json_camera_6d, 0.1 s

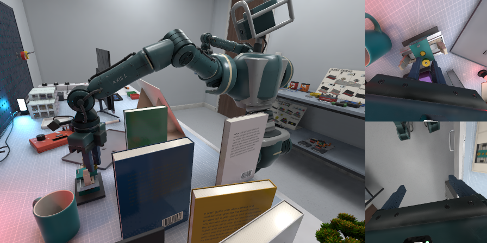R 139 -331 1211, -5 93 38, -86 15 -48, 110. L -273 132 554, -4 92 38, 12 -37 92, 27. Base. Camera 432, 5 -93 -38
{"right": {"position": [0.139, -0.331, 1.211], "rotation": [0.500, 0.348, -0.793, -0.865, 0.151, -0.479], "gripper": 0.110}, "left": {"position": [-0.273, 0.132, 0.554], "rotation": [-0.992, -0.085, 0.093, 0.118, -0.372, 0.920], "gripper": 0.027}, "base": [0.000, 0.000, 0.000]}

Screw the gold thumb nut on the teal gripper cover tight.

{"right": {"position": [0.139, -0.331, 1.211], "rotation": [0.500, 0.348, -0.793, -0.865, 0.151, -0.479], "gripper": 0.110}, "left": {"position": [-0.274, 0.132, 0.554], "rotation": [-0.988, 0.017, -0.156, -0.151, -0.382, 0.912], "gripper": 0.027}, "base": [0.000, 0.000, 0.000]}
